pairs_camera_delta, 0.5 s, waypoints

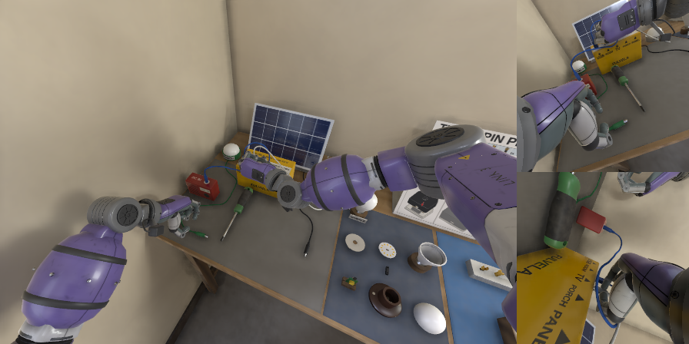R -17 -51 672, -1 -59 80, -100 -4 -5, 0, tips 16 35 107, 19 54 109, 7 45 63, -10 44 56. L -192 153 590, 20 73 66, -33 68 -65, 12, tips 17 -28 106, 18 -66 108, 6 -43 74, -10 -40 66. Base. Camera 576, 0 -69 -72

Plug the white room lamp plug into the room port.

R: position x=+0 y=+10 z=+8 grip=+1 thumb thumb_x=+4 thumb_y=+19 thumb_z=-11 index index_x=+4 index_y=-18 index_z=-13 middle middle_x=+0 middle_y=+0 middle_z=+0 ring ring_x=+0 ring_y=+0 ring_z=+0 | L: position x=+0 y=+0 z=+0 grip=+1 thumb thumb_x=-1 thumb_y=+1 thumb_z=+0 index index_x=+0 index_y=+0 index_z=+0 middle middle_x=+0 middle_y=+0 middle_z=+0 ring ring_x=+0 ring_y=+0 ring_z=-1 | base forward=+0 left=+0 turn_left=+0.0
